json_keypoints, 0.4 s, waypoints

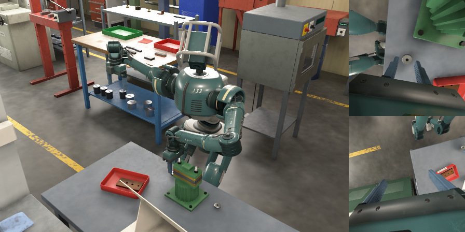R 308 -330 1165, 0 0 -100, 0 100 0, 110. L 337 91 841, 0 1 -100, 100 1 0, 42. Base. Camera 1287 913 1867, -66 -57 -50, -65 76 0
{"right": {"points": [308.0, -330.4, 1284.6, 308.1, -395.4, 1164.6, 308.1, -265.4, 1164.7]}, "left": {"points": [336.9, 90.6, 961.3, 368.0, 91.7, 841.4, 306.0, 91.2, 841.3]}, "base": [0.0, 0.0, 0.000]}

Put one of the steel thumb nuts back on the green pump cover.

{"right": {"points": [308.2, -330.5, 1284.7, 308.3, -395.4, 1164.7, 308.3, -265.4, 1164.7]}, "left": {"points": [338.8, 90.9, 938.9, 369.9, 92.0, 818.9, 307.9, 91.5, 818.9]}, "base": [0.1, 0.0, 0.000]}
